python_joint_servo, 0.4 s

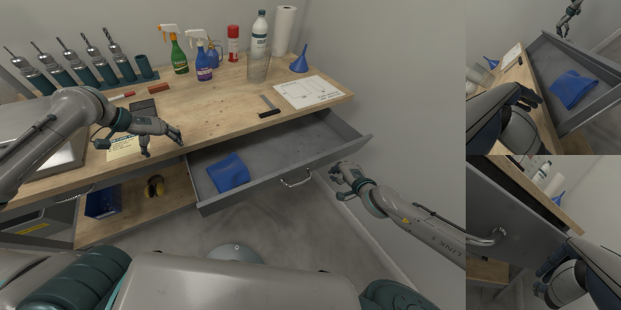R joints 63 105 88 129 6 26 -110, 474 -370 40, 34 1 -94, 94 2 34, 5, tips 15 37 122, 21 58 122, 4 58 123, -12 58 119, -28 60 108. L joints 134 95 61 123 -42 -85 -5, 421 265 202, 0 0 -100, -53 85 0, 93, tips 15 8 122, 21 -101 120, 4 -103 123, -12 -104 120, -28 -100 99. Torso joints 710. Camera 123 7 610, 58 6 -81, 10 -100 0
right.servo_j([1.108, 1.836, 1.538, 2.244, 0.105, 0.461, -1.915])
right.gripper.move(0.005)
right.move_thumb(0.015, 0.037, 0.122)
right.move_index(0.021, 0.058, 0.122)
right.move_middle(0.004, 0.058, 0.123)
right.move_ring(-0.012, 0.058, 0.119)
right.move_little(-0.028, 0.060, 0.108)
left.servo_j([2.337, 1.659, 1.068, 2.148, -0.741, -1.483, -0.080])
left.gripper.move(0.093)
left.move_thumb(0.015, 0.008, 0.122)
left.move_index(0.021, -0.101, 0.120)
left.move_middle(0.004, -0.103, 0.123)
left.move_ring(-0.012, -0.104, 0.120)
left.move_little(-0.028, -0.100, 0.099)
torso.move(0.710)

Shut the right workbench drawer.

right.servo_j([1.216, 1.628, 1.428, 2.132, -0.220, 0.533, -1.665])
right.gripper.move(0.006)
left.servo_j([2.335, 1.655, 1.066, 2.143, -0.742, -1.479, -0.083])
left.move_index(0.021, -0.101, 0.119)
left.move_middle(0.004, -0.102, 0.123)
left.move_little(-0.028, -0.101, 0.100)
